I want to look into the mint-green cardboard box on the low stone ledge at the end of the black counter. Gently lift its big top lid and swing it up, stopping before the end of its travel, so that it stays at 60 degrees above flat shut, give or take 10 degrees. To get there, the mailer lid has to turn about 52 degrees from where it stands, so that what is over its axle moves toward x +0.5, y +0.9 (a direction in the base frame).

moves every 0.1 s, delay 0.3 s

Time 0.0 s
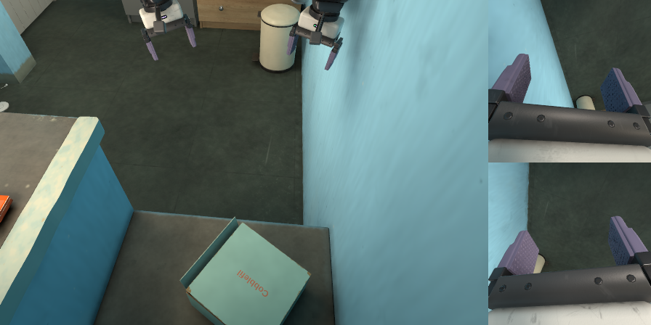C552 R455623439518598493408514464094e379576488 L541624431485599497413488548094e536606508

hold
B503500495
B511500483
B523500467
B534500451
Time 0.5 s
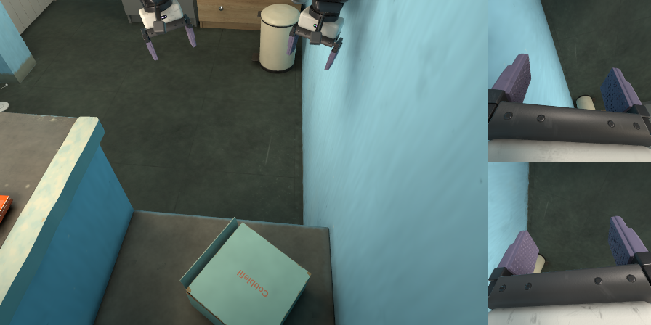C552 R455623439518598493408514464094e378576488 L541624430485599497413488548094e536606507

B542502439
B547504432
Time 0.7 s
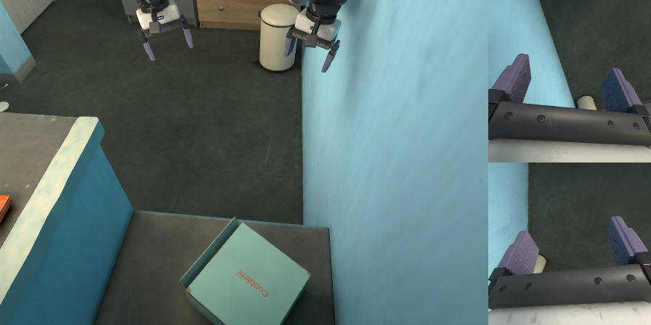C552 R450623437518598492406514468094e376576489 L536624425485599498415488552094e533606501

B549506429
B546509432
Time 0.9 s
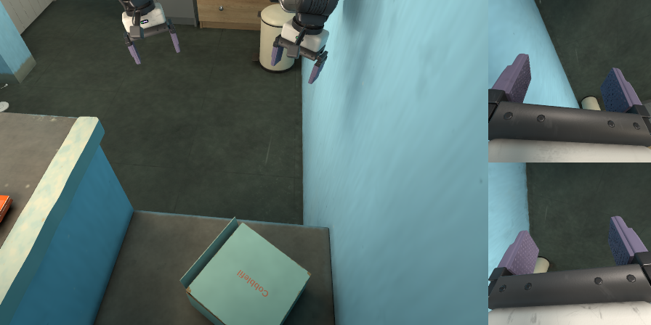C552 R440623431517598490404514476094e370576490 L524624411484599499420488559094e529606488

B541510439
B532509451
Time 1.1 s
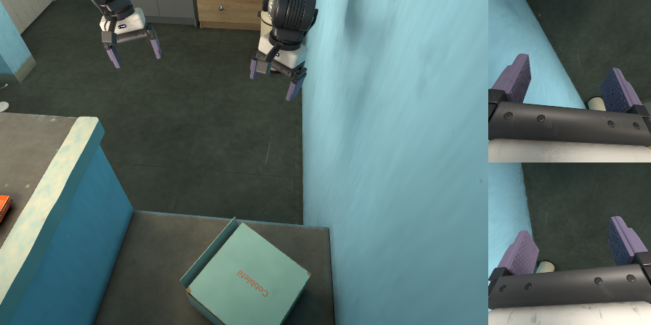C552 R428623426516598488402514486094e365576492 L510624397485599500427488567094e523606473

B523507464
B511504481
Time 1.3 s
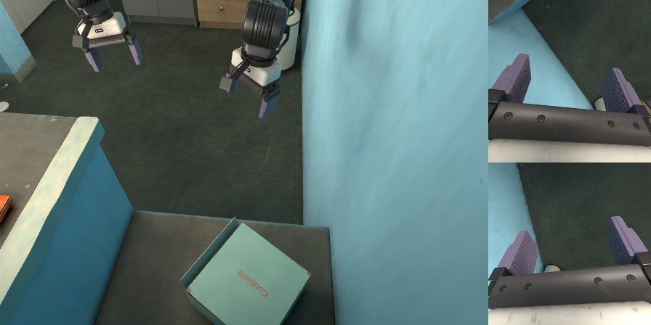C552 R418623421515598487401514496094e362576494 L497623385485599502433488573094e517606460

hold
hold
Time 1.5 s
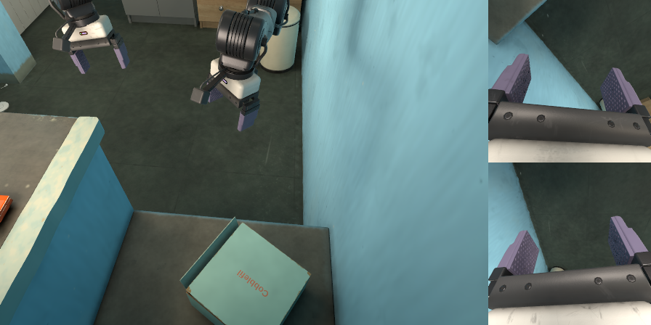C552 R412623420514598486401514501094e360576495 L489623379485599503438488577094e513606453

hold
hold
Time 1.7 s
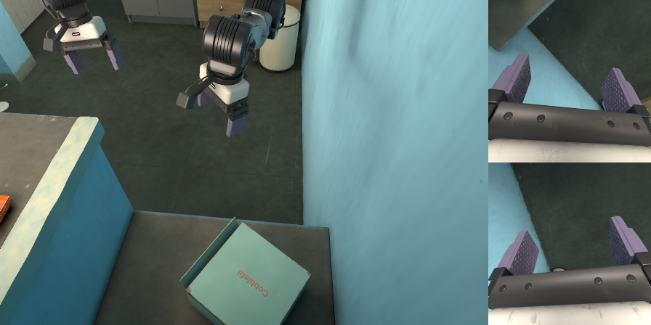C552 R411623420514598486401514502094e360576495 L487623378485599503438488578094e512606451

hold
hold
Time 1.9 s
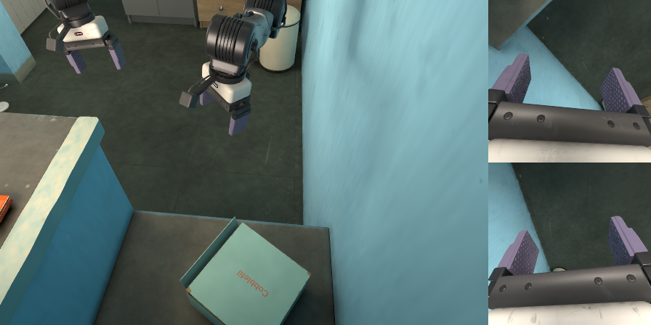C552 R412623420514598486401514502094e360576496 L488624379485599503438488578094e513606452

hold
hold
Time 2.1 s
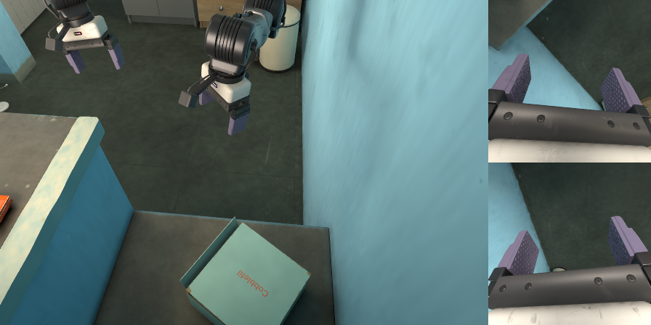C552 R412623420514598486401514502094e360576496 L488624379485599503438488578094e513606452

hold
hold
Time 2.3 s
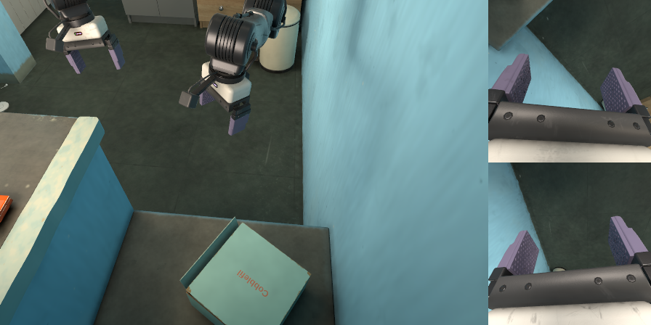C552 R412623420514598486401514502094e360576495 L488624379485599503438488578094e513606452

L502509499494503499500
L505519499488507498500
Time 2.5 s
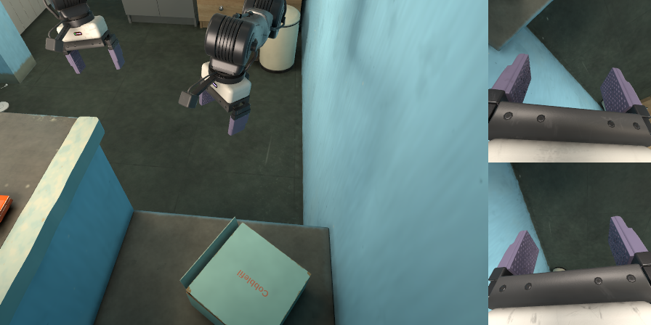C552 R412623420514598486401514502094e360576495 L488624379485599503438488578094e513606452

L510529499485509497500
L513533498483509496500
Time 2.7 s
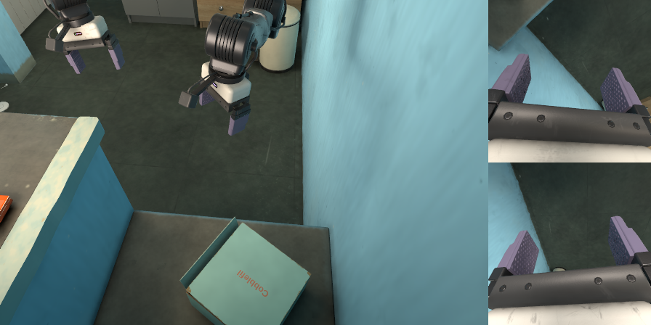C552 R412623420514598486401514502094e360576495 L488625378485599500439491579094e514607453

L513535496483508495500e527504524
L511535496484508495500e526503521
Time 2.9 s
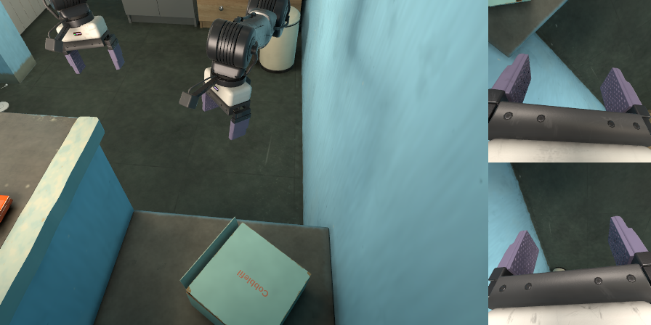C552 R412623420514598486401514502094e360576495 L490631378487599490445501583094e518608458

L511536495484509495500
L510535493483509494500
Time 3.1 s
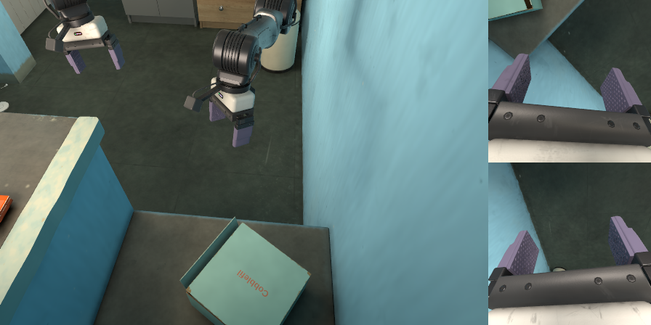C552 R412623420514598486401514502094e360576495 L493638378490597479450513586094e523609463

L509535492483508493500
L507534491484508493500
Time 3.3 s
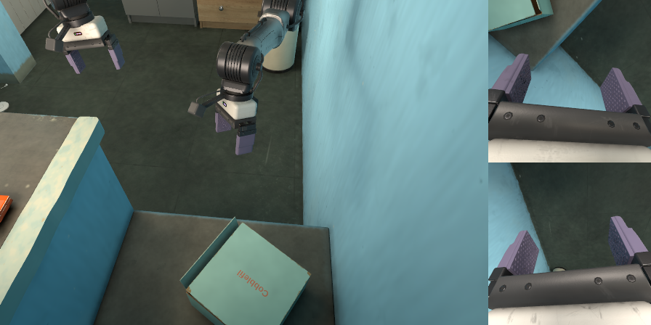C552 R412623420514598486401514502094e360576495 L495646376492595469456525586094e528609466

L506534488484508492500e509499501
L505534483484507491500e503499494
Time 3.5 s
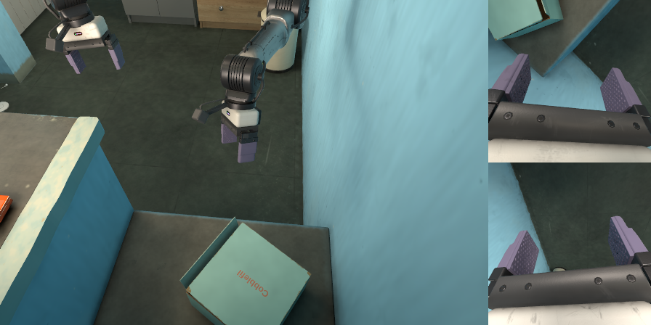C552 R412623420514598486401514502094e360576495 L497654375494590458463538585094e531609469

L504532479484506491500e495500489
L502529477484506491500
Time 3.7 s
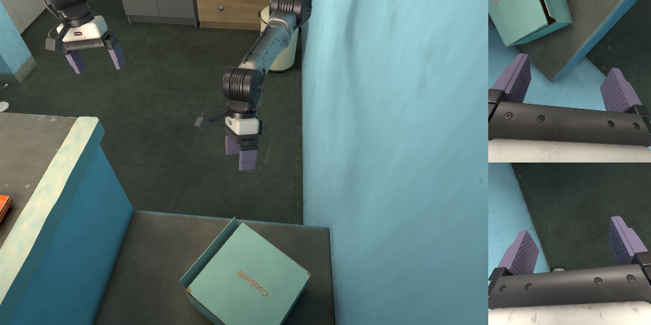C552 R412623420514598486401514502094e360576495 L498661372496585448471549582094e533609470

L500523477485506490500
L498516478485506490500
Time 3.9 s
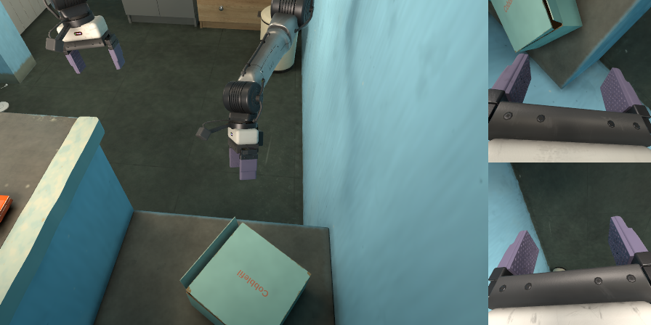C552 R412623420514598486401514502094e360576495 L499668368499579438478560577094e532609467

L497510481487505491500
L496506487490503493500
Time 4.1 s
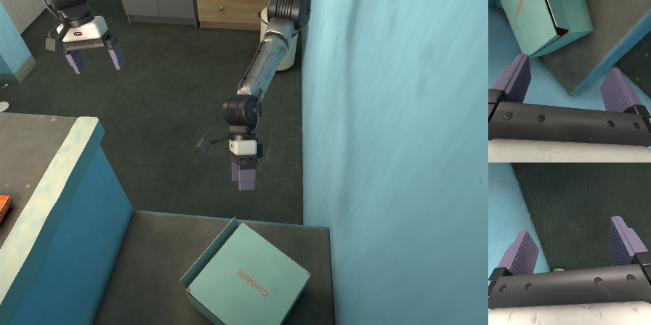C552 R412623420514598486401514502094e360576495 L500674363502572430486569571094e529609464

L497503494495502496500
hold
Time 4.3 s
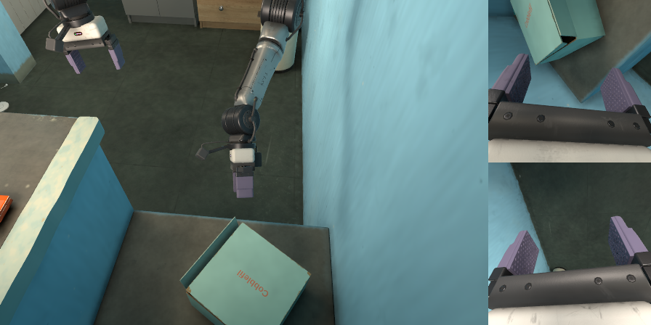C552 R412623420513598486401514502094e360576495 L499676359503564423493577564094e524609462

hold
hold
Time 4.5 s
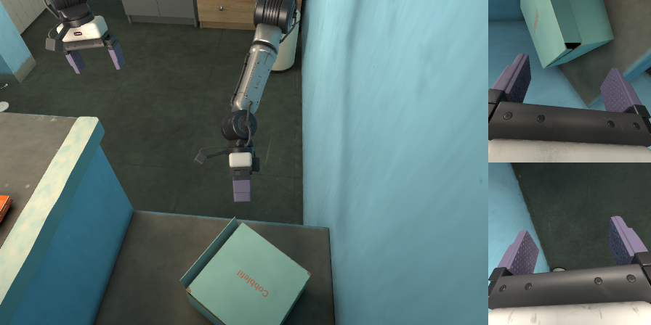C552 R411623420513598486401514502094e360576495 L498677357504560420497580560094e520609461

hold
L504500489e491498492
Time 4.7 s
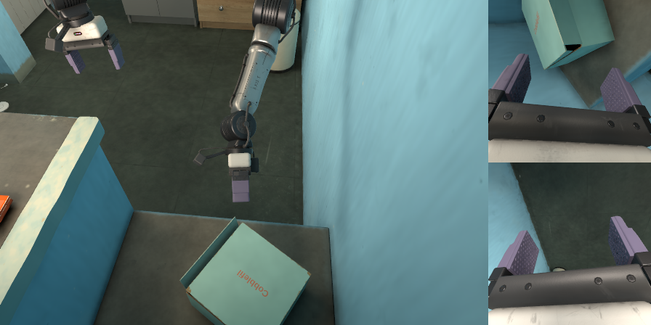C552 R412623420514598486401514502094e360576495 L499677357504560420497580560094e520609461

L508501480499499500500e488497483
L509500474e493496477
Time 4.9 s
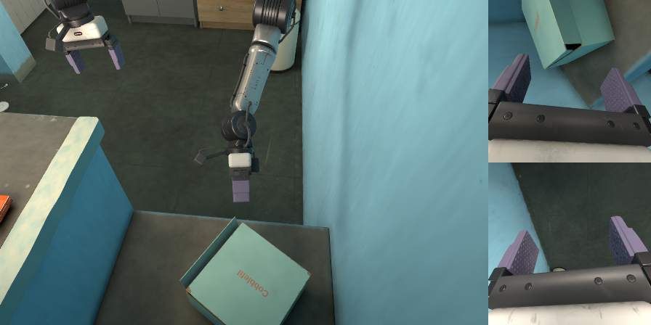C552 R412623420514598486401514502094e360576495 L499677357504560420497580560094e520609461

L509501475
L510501476
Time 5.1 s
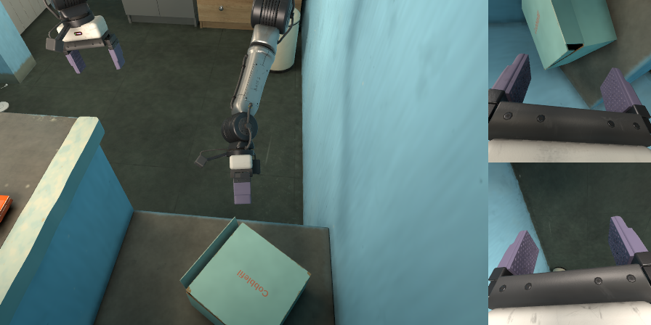C552 R412623420514598486401514502094e360576495 L500677353504560420497580560094e517608457

L508501477
L504500480
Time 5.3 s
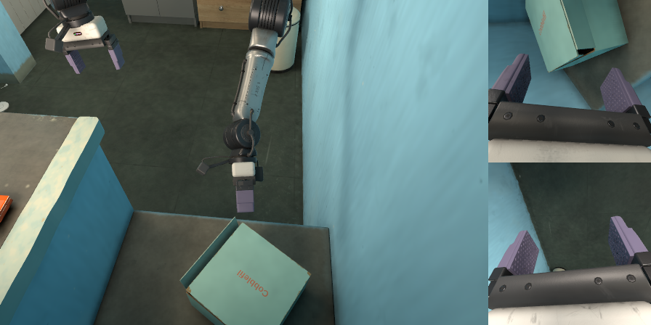C552 R412623420514598486401514502094e360576495 L502677348505560420497580559094e517607452

L500500484
L498500489
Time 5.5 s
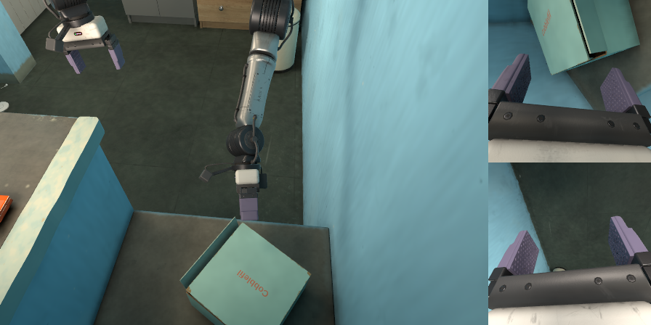C552 R412623420514598486401514502094e360576495 L504677343505560420497580560094e517606447

L498499492
L499497495
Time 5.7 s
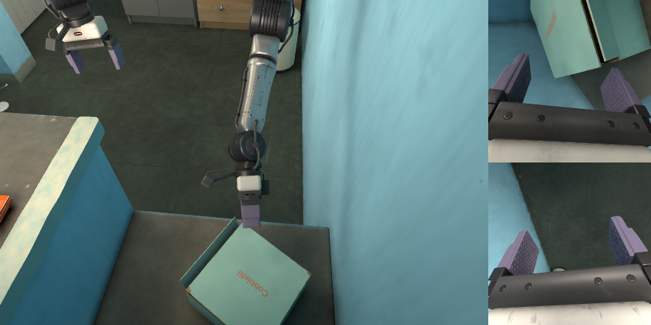C552 R412623420514598486401514502094e360576495 L504677339505560420497580559094e516604442

L499495497
L500492497501500501500
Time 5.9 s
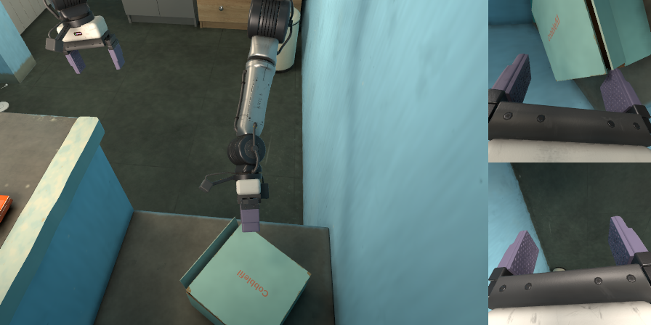C552 R412623420514598486401514502094e360576495 L504677338505560420497580560094e515603440

L500488497
L503483496501500502500
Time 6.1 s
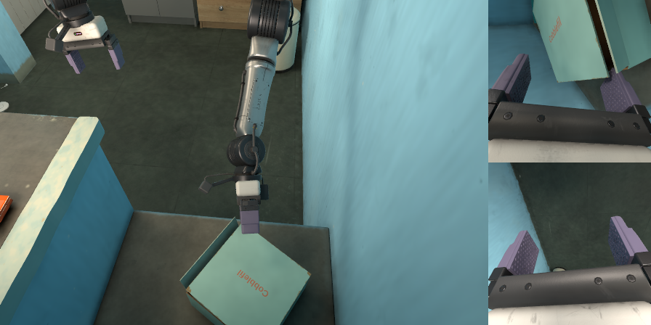C552 R412623420514598486401514502094e360576495 L503676337505560420497580560094e516603440

L504480497502499502500
L506477496502499502500
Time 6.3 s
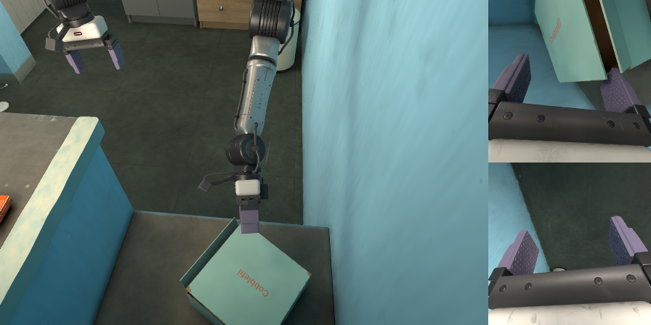C552 R412623420514598486401514502094e360576495 L503674336504560420496580560094e518604441

L508474494502498503500
L512472493502496503500
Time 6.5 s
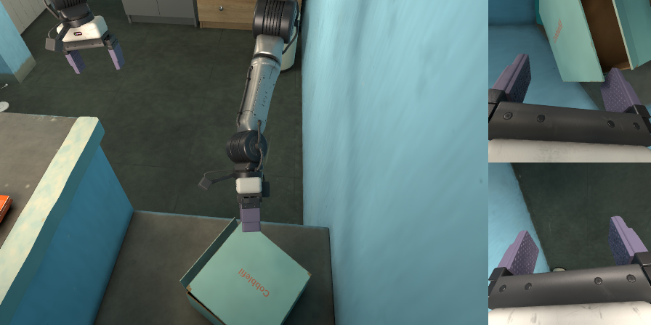C552 R412623420514598486401514502094e360576495 L504669336504562421494579561094e521605442

L514472492503494503500
L516473491503493503500e511499496
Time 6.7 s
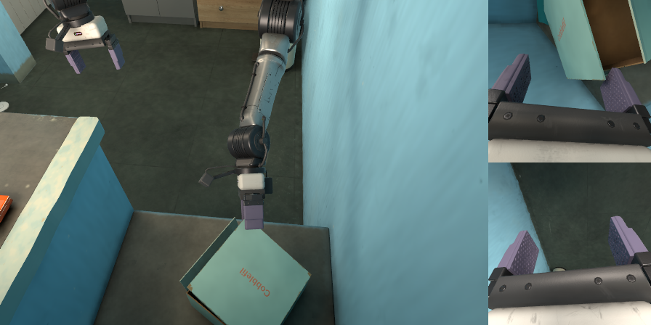C552 R412623420514598486401514502094e360576495 L506664335504563422492578563094e525605443

L518474489503492503500e510498493
L519476488503492503500
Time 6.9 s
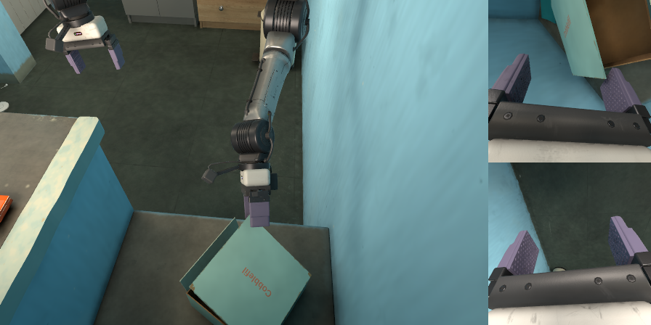C552 R412623420514598486401514502094e360576495 L509658333505565424488576564094e527605443

L519478488503493503500
L518480488502494502500
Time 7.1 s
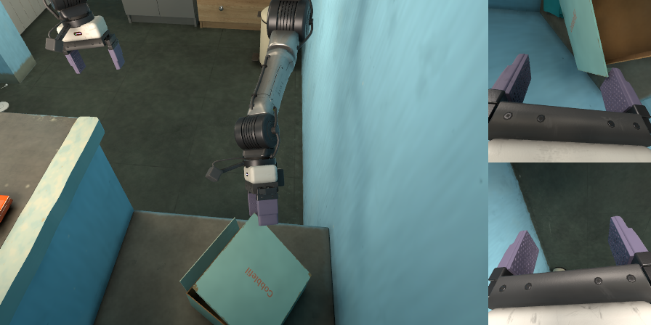C552 R412623420514598486401514502094e360576495 L512653331508567426482574565094e530605442

L518483488502495502500
L516486489502497502500
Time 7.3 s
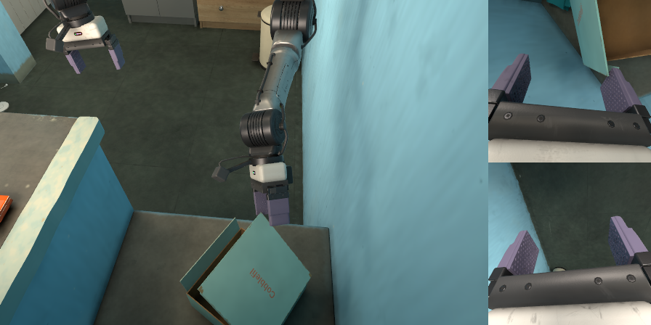C552 R412623420514598486401514502094e360576495 L516648328510569428477572565094e531604440

L514489491502498502500
L510493494
